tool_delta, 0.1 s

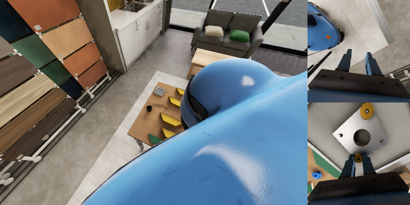R 599 769 442, 0 100 0, -63 0 78, 24. L -440 823 -375, 0 100 0, -95 0 -33, 40. Base. Camera 854, 0 84 54, 100 0 0

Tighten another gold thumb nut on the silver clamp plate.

R502501500500501553477 L500500500 B500500500
